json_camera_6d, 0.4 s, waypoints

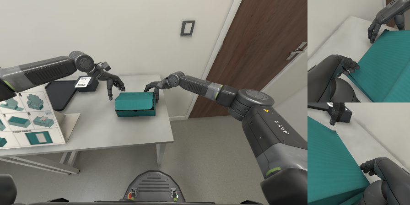R -18 -42 685, -28 71 65, -68 -62 39, 96, tips 15 -12 123, 21 106 124, 4 106 125, -12 107 122, -28 104 102. L -206 -53 582, 12 84 53, -39 53 -75, 90, tips 15 6 124, 21 -99 125, 4 -99 126, -13 -100 122, -28 -99 105. Base. Camera 1381, 0 -66 -75
{"right": {"position": [-0.018, -0.042, 0.685], "rotation": [-0.680, 0.329, -0.655, -0.679, -0.620, 0.393], "gripper": 0.096, "thumb": [0.015, -0.012, 0.123], "index": [0.021, 0.106, 0.124], "middle": [0.004, 0.106, 0.125], "ring": [-0.012, 0.107, 0.122], "little": [-0.028, 0.104, 0.102]}, "left": {"position": [-0.206, -0.053, 0.582], "rotation": [0.911, 0.117, -0.395, -0.393, 0.533, -0.749], "gripper": 0.090, "thumb": [0.015, 0.006, 0.124], "index": [0.021, -0.099, 0.125], "middle": [0.004, -0.099, 0.126], "ring": [-0.013, -0.100, 0.122], "little": [-0.028, -0.099, 0.105]}, "base": [0.000, 0.000, 0.000]}

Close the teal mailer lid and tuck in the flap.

{"right": {"position": [-0.013, -0.046, 0.686], "rotation": [-0.587, 0.393, -0.708, -0.767, -0.550, 0.331], "gripper": 0.096, "thumb": [0.015, -0.012, 0.123], "index": [0.021, 0.105, 0.125], "middle": [0.004, 0.106, 0.125], "ring": [-0.012, 0.107, 0.122], "little": [-0.028, 0.105, 0.102]}, "left": {"position": [-0.204, -0.065, 0.549], "rotation": [0.935, 0.117, -0.334, -0.339, 0.568, -0.750], "gripper": 0.078, "thumb": [0.015, -0.004, 0.126], "index": [0.021, -0.094, 0.127], "middle": [0.004, -0.097, 0.126], "ring": [-0.013, -0.094, 0.122], "little": [-0.028, -0.095, 0.107]}, "base": [0.000, 0.000, 0.000]}
